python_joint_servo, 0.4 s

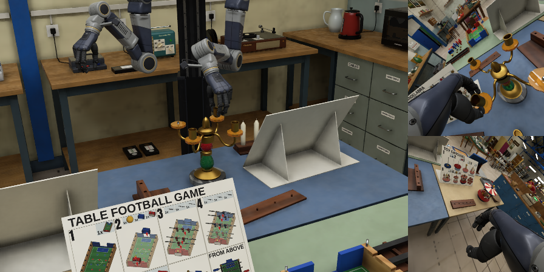R joints 32 6 20 134 13 -105 -18, 306 -402 369, 0 0 -100, 88 -47 0, 43, tips 15 17 124, 24 76 125, 7 76 125, -10 41 66, -21 39 59. L joints -43 14 18 93 -35 -85 55, 480 98 236, 0 -1 -100, -84 -54 0, 31, tips 15 -24 125, 24 -69 125, 6 -69 126, -10 -40 66, -21 -38 58. Torso joints 835. Base. Camera 2085 65 811, -92 -1 -39, 0 100 -3
right.servo_j([0.564, 0.108, 0.357, 2.334, 0.226, -1.830, -0.313])
right.gripper.move(0.043)
right.move_thumb(0.015, 0.017, 0.124)
right.move_index(0.024, 0.076, 0.125)
right.move_middle(0.007, 0.076, 0.125)
right.move_ring(-0.010, 0.041, 0.066)
right.move_little(-0.021, 0.039, 0.059)
left.servo_j([-0.756, 0.250, 0.314, 1.616, -0.611, -1.475, 0.952])
left.gripper.move(0.031)
left.move_thumb(0.015, -0.024, 0.125)
left.move_index(0.024, -0.069, 0.125)
left.move_middle(0.006, -0.069, 0.126)
left.move_ring(-0.010, -0.040, 0.066)
left.move_little(-0.021, -0.038, 0.058)
torso.move(0.835)
base.move(0.000, 0.000, 0.000)

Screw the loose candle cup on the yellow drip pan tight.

right.servo_j([0.565, 0.108, 0.358, 2.336, 0.228, -1.832, -0.314])
right.move_thumb(0.014, 0.017, 0.124)
right.move_little(-0.021, 0.039, 0.058)
left.servo_j([-0.827, 0.333, 0.373, 1.525, -0.733, -1.589, 1.147])
left.move_ring(-0.010, -0.040, 0.065)
left.move_little(-0.021, -0.039, 0.059)
